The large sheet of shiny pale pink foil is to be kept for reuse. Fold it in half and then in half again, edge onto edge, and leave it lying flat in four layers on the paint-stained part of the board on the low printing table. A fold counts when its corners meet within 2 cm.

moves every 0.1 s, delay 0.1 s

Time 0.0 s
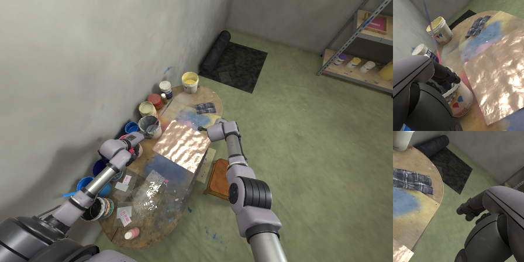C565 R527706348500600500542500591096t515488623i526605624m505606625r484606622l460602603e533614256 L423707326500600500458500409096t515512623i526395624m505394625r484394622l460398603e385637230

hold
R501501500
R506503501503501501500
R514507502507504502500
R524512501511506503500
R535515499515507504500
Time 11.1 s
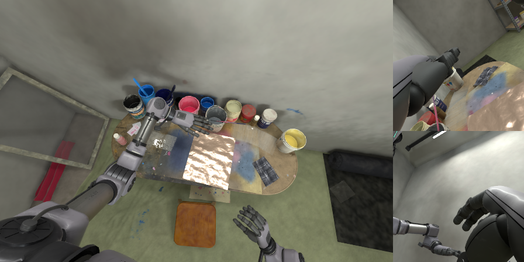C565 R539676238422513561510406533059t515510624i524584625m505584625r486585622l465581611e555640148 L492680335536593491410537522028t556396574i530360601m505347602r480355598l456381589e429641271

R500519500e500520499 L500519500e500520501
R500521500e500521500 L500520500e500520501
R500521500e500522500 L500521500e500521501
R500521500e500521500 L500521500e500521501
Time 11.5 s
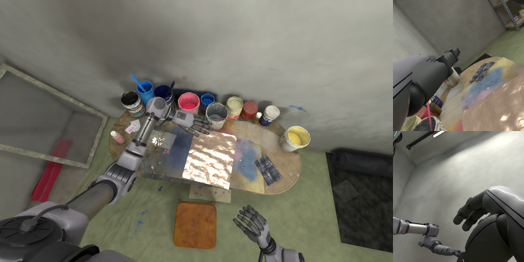C565 R539676238422513561510406533059t515510624i524584625m505584625r486585622l465581611e555640148 L492680335536593491410537522028t556396574i530360601m505347602r480355598l456380589e429641271

R500521500e500521500 L500521500e500521501
R500522500e499522501 L500522500e500521501
R500521500e500521500 L500521500e500521501
R500520500e500521499 L500520500e500521501
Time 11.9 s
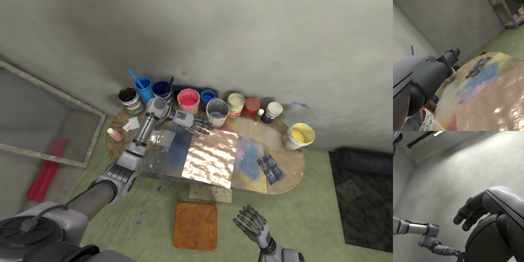C565 R539676238422513561510406533059t515510624i524584625m505584625r486585622l465581611e555640148 L492680335536593491410537522028t556396574i530360601m505347602r480355598l456380588e429641271

R500521500e500522500 L500521500e500521501
R500521500e500521500 L500521500e500521501
R500521500e500521500 L500521500e500521501
R500522500e500522500 L500522500e500522500
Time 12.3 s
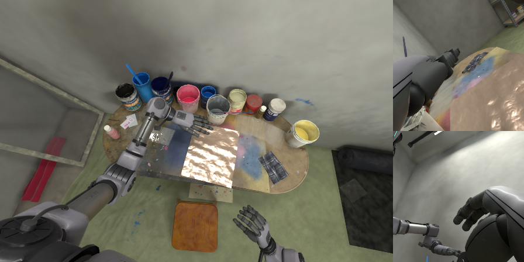C565 R539676238422513561510406533059t515510624i524584625m505584625r486585622l465581611e555640148 L492680335536593491410537522028t556396574i530360601m505347602r480355598l456380588e429641271

R500521500e500521500 L500521500e500521500
R500519500e500520499 L500519500e500520501
R500521500e500521500 L500521500e500520501
R500520500e500521500 L500520500e500521501
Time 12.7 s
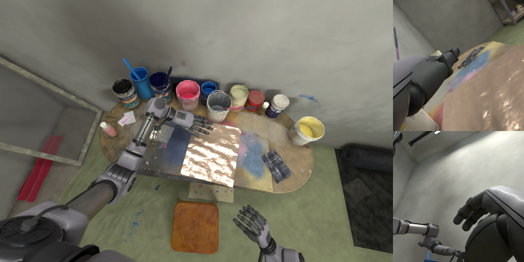C565 R539676238422513561510406533059t515510624i524584625m505584625r486585622l465581611e555640148 L493680335536593491410537522028t556396574i530360601m505347602r480355598l456380588e429641271

R500520500e500521499 L500520500e500521500
R500521499e500521499 L500521500e500521500
R500522500e500522500 L500522500e500521500
R500521500e500521500 L500521500e500521500
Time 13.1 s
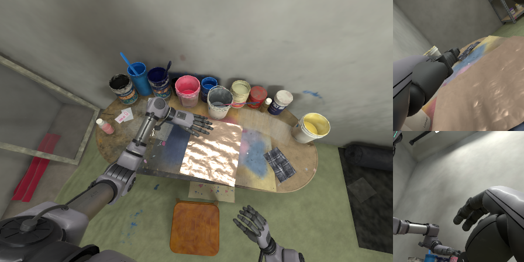C565 R539676238422513561510406533059t515510624i524584625m505584625r486585622l465581611e555640148 L492680335536593491410537522028t556396574i530360601m505347602r480355598l456380588e429641271

R500519500e500520499 L500519500e499520501
R500516500e501519497 L500516500e499521501
R500510500e501515496 L500511500l500498497e499516501
R500506500e500509498 L500507500e499510501
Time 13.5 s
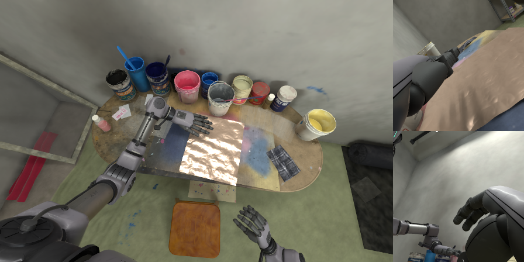C565 R539675238422513561510406533059t515510624i524584625m505584625r486585622l465581611e555640148 L493679335536593491410537522028t556396574i530360601m505347602r480355598l456380588e429641271

hold
R500501500
hold
hold
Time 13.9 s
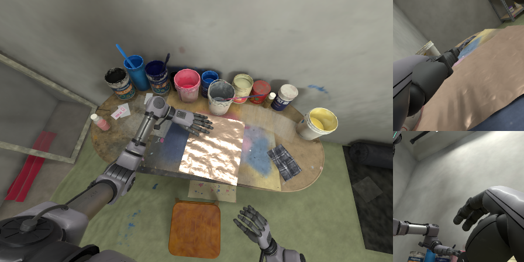C565 R539674238422513561510406533059t515510624i524584625m505584625r486585622l465581611e555641147 L492678335536593491410537522028t556396574i530360601m505347602r480355598l456380588e429642271

L508510505
L516518511
L521521515
L521522515500500500500
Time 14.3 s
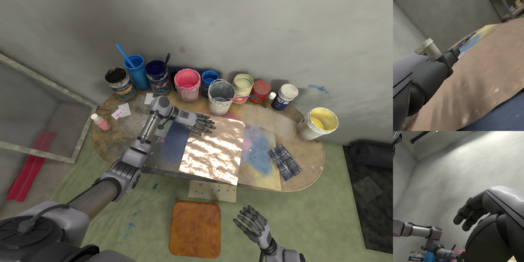C565 R538674238422513561510406533059t515510624i524584625m505584625r486585622l465581611e555641147 L497683338537593491410538522028t556396574i530360601m505347602r480355598l456380588e433641274

L518524513
L515527512500500500500
L510524507
L505520504
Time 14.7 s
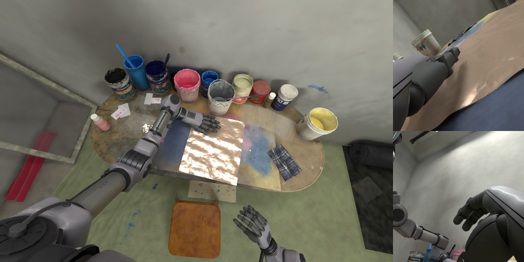C565 R538674238422513561510406533059t515510624i524584625m505584625r486585622l465581611e555641147 L504694343537592490410538522028t556396574i530360601m505347602r480355598l456380588e444636282

L501512501
Li500499499
hold
Li500503503r500501501l500498497
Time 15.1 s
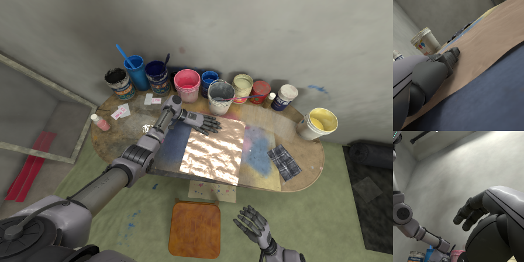C565 R539675238422513561510406533059t515510624i524584625m505584625r486585622l465581611e555641147 L505697344538592490411540523031t556396574i530356596m505345600r480354597l456379587e446632285

Li500501500m500502503
L499503497i500503501r500502502l500498497
R500502500502500500500 L497503491i500502500l500499498
R500505500504500499500 L495503483500501502500i500502501l499497495
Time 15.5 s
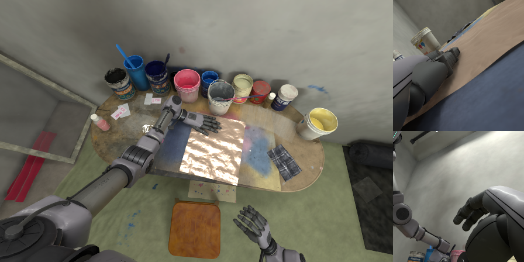C565 R539675238422513561510406533059t515510624i524584625m505584625r486585622l465581611e555641147 L505697343538592491411539522031t556396574i530356595m505345600r480354596l456379587e446633285

R500507500504500499500 L494503475499502502500i500503503r500502502l499497494
R499507499504500499500 L493503472499502502500i500503504r500503503l499496493
R500507500505500499500 L493503472l500498497
R500507501505500499500 L493503472500502502500i500502503m500504504
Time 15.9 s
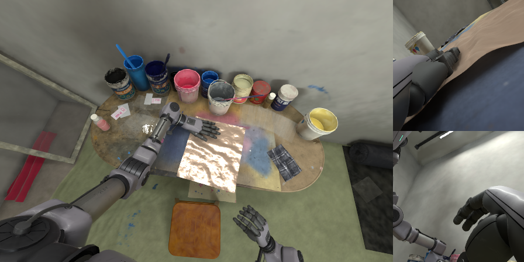C565 R539677239422510562508404526059t515510624i524584625m505584625r486585622l465581611e554643151 L503697335538592490411539524030t556396574i530357595m505345600r480355597l455377584e442640276

R499507500505500498500 L493504472i500503505m500504505
R499508500505500498500 L493504471500502502500m500505505r500503503l500499499
R500507499504500499500 L493504473i500502504
R500505499503500499500 L493504477500502502500m500504504
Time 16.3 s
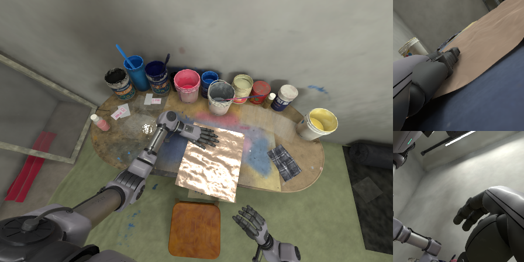C565 R539680239422507562506402519059t515510624i524584625m505584625r486585622l465581611e554645156 L501697324538592490411539525030t556396574i530356596m505346601r480355597l456378586e437645265

R500503499502500499500 L495504485m500505505r500502503l500499498
Li500501502
Li500503503r500502504
Lm500505506l500499498
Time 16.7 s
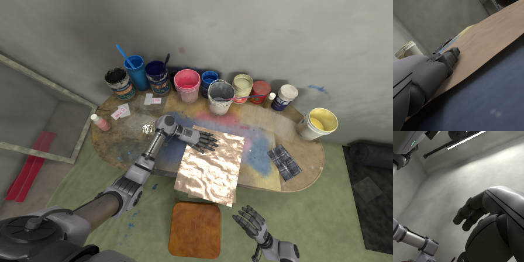C565 R539681239422506563505401516059t515510624i524584625m505584625r486585622l465581611e554646158 L500697320538592489412540526030t556396574i530356597m505346601r480355597l456378586e435647260

Li500503503m500505506l500499499
Li500502502r500502502
R500501498
R499501497 Li500501501l500498497
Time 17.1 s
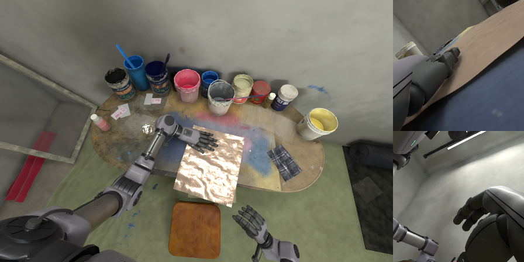C565 R539681239422506563505401516059t515510624i524584625m505584625r486585622l465581611e554646158 L500697320539592489412540526029t556396574i530357598m505347602r480356598l456378586e435647261

hold
Li500501500
R500500499 Li500501500m500504504r500501501l500499498
Li500501499l500499499
Li500500498
Li500499497r500501501
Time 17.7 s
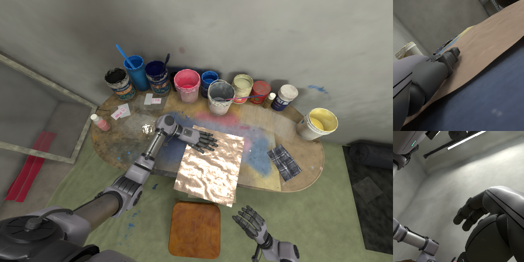C565 R539681239422506563505401516059t515510624i524584625m505584625r486585622l465581611e554646158 L500697320538592489412540526029t556396574i530357598m505347602r480356598l456379587e435647261

Rt500502500i500499500m500499500r500499500l499507498 Li500499497l500498497
R498505506t500505500i500495500m500495500r500496500l499503498 Li500498495r500502501
R496511515499499500500t500506500r500495500l500499498 Li501496492
R490511522t500505500i500495500m500495500r500495500l501495499 Li501496492l500499498
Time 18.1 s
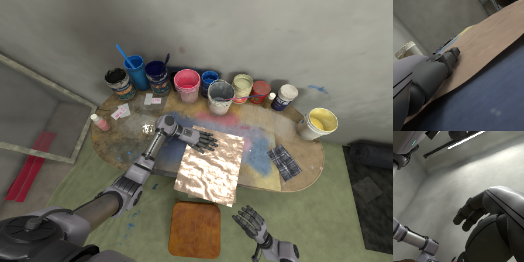C565 R539682240422506563505401516056t515511624i524583625m505583625r486584622l464583611e554646160 L500697320538592489412540526030t556396574i530356596m505346601r480355597l456378585e435647261

R485506524500499500500i500499500m500499500r500495500 Li500501501m500505506l500499499
R482503523t501513498i499493499m500497499 Li499505508
R480501522t500501500i500498500m500498500r500498500l500502499 Lm500506507r500502503
R480500519t500507499i500495500m500497500l500500499 Li500502503l500498497
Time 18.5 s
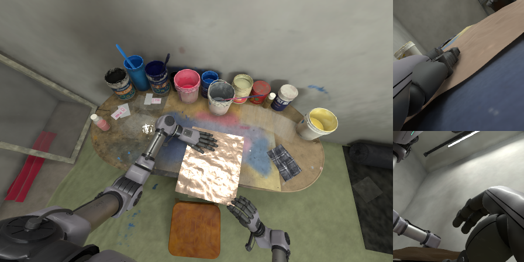C565 R533685250421506561505402517045t515518624i523578625m505578625r486578622l466578610e550649169 L499697320538592489412539526031t556396574i531355594m505345600r480355596l456378586e435647260

R481499515t500494501i500502501m500500501 Li500501502m500507508
R488499509l500499500 Lr500502503l500499498
R495500503t500495501i500502500m500501500 Ll500499498
Li500502502r500503503l500499499
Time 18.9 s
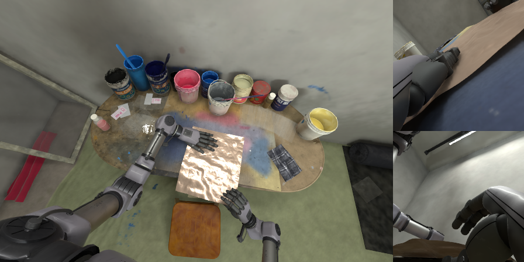C565 R526685257421506561505402517043t515519624i523576626m505577626r487577622l465578609e545651173 L499697320538592489412540526031t556396574i530356596m505346601r480355597l456378586e435647260

Lm500506507
Li500502502
Lm500507507l500498498
Li500502503
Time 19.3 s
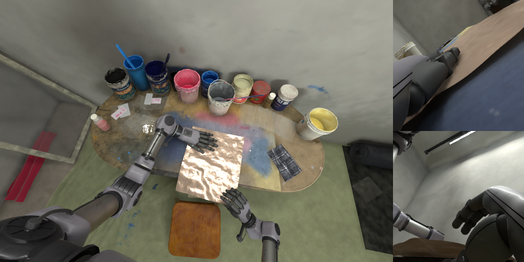C565 R526685257421506562505402517045t515517625i523577625m505577625r487577622l465578609e544651173 L500697320538592489412540526030t556396574i530356596m505346601r480355597l456377585e435647261

Lr500502503
hold
Li500502502
Li500501501
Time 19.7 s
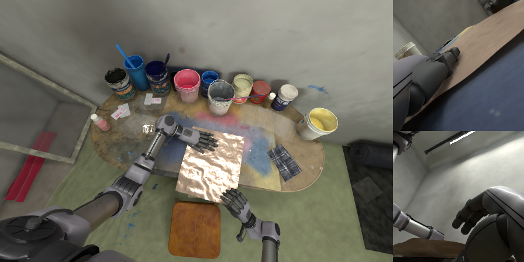C565 R526685257421506562505402517045t515517625i523577625m505577625r487577622l465578609e544651173 L500697320538592489412540526030t556396574i530356597m505346601r480355598l456377585e435647261

Li500502501
Li500503502
hold
hold
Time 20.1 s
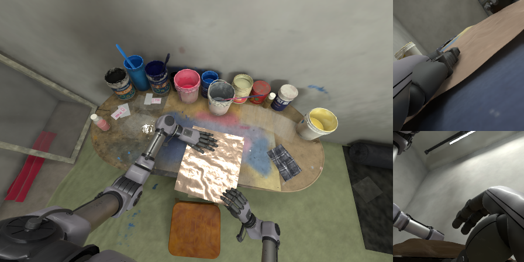C565 R526685257421506562505402517045t515517625i523577625m505577625r487577622l465578609e544651173 L500697320538592489412540526030t556396574i530357596m505346601r480355598l456377585e435647261

Li500503503
hold
Li500503504
Rt500503500i500498500m500498500r500497500l501497500 Lm500507507
R499499499t500506500i500495500m500495500r500495500l501494500
R499498499r500495500
R499498499t500505500i500495500m500495500r500495500l501495500
R500497499t500505500i500495500m500495500r500495500l501495500 Li500502503
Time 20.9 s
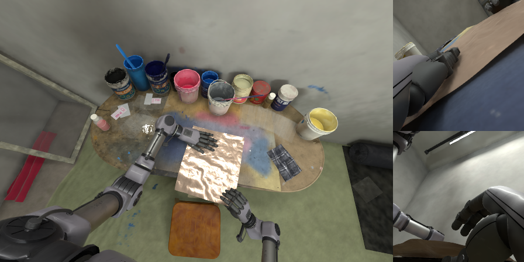C565 R525684257421506562505402517037t515521625i523573625m505573625r487573622l467573609e544651172 L500697320538592489412540527029t556396574i530357597m505347602r480355598l456377585e435647261

R500497499t500505500i500495500m500495500r500495500l501495500 Lm500507508r500502502
R500497499t500505500i500495500m500495500r500495500l501495500
R499497499t500505500i500495500m500495500r500495500l501496500 Lr500503501
R500497499t500505500i500495500m500495500r500495500l501496500
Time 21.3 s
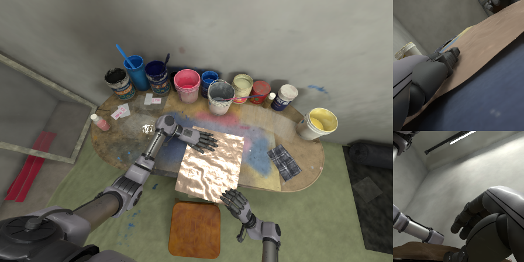C565 R525683257421506562505402517026t515526625i522567625m505567625r487567622l468567609e544651171 L500697320538592489412540527030t556396574i530356597m505346602r480356598l456377585e435647261

R500497499t500505500i500495500m500495500r500495500l501496500 Lm500507507
R500498500t500505500i500495500m500495500r500495500l501496500 Li500503503r500503503
R500497500t500505500i500495500m500495500r500495500l501496500
Rt500505500i500495500m500495500r500495500l501496500 Lr500503504
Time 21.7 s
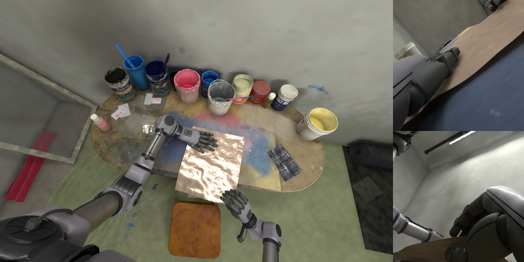C565 R525682257421506562505402517014t515532625i522561625m505561625r488561622l469562609e544650170 L500697320538592489412540526030t556396574i530357597m505347602r480357597l456377585e435647261

R499499499t500506500i500495500m500495500r500495500l501496500
Rt500506500i500495500m500495500r500494500l501496500
Rt500506500i499495500m500495500r501494500l501496500 Lr500502503
R500500499t500507500i499494500m500494500r501494500l501495500
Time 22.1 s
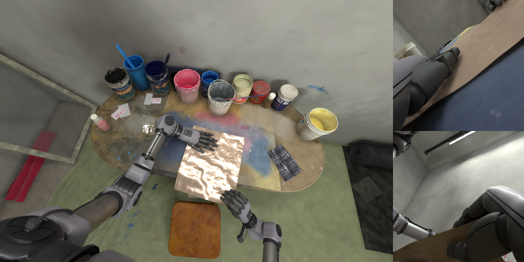C565 R525681257421506562505402517001t515539625i521555626m505555626r489555622l470557609e544650170 L500697320539592489412540526029t556396574i530357597m505347602r480357598l456377585e435647261

Rt500507499i499494499m500494499r501494500l501495500 Lr500501502
Ri499493498m500493499l501495500
Rt500512497m500495498l501495500 Lr500501502
Rt501519494i499490497m500494497
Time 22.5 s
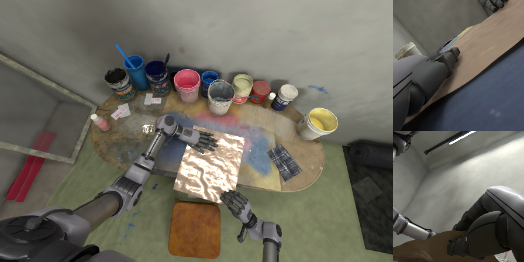C565 R525681257421506562505402517000t515539626i521553626m505553627r489548622l471551609e544650170 L500697320539592489412540527029t556396574i530357597m505347602r480356598l456377585e435647261

Rt502525491i499487495m500492495
Rt502525491i499486495
Lr500501501
hold
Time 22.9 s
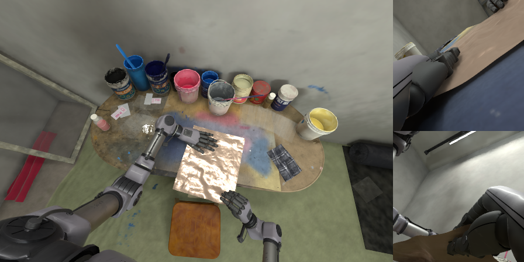C565 R525681257421506562505402517000t515540626i521551626m505554628r489547622l472548609e544650170 L500697320538592489412540527029t556396574i530357597m505347602r480355598l456377585e435647261

hold
hold
Lr500501501
hold
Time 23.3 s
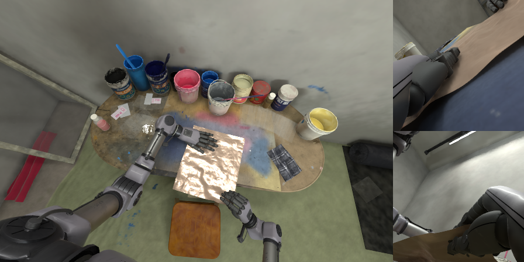C565 R525681257421506562505402517000t515540626i521552626m505554627r489547622l472548609e544650170 L500697320538592489412540527030t556396574i530357597m505347602r480355598l456377585e435647261

hold
hold
hold
Lr500501500
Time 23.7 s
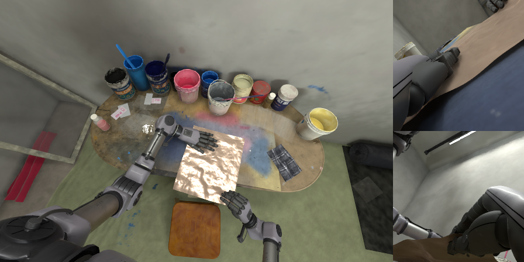C565 R525681257421506562505402517000t515540626i521551626m505554627r489547622l472548609e544650170 L500697320538592489412540527030t556396574i530357597m505347602r480355598l456377585e435647261

hold
hold
hold
hold
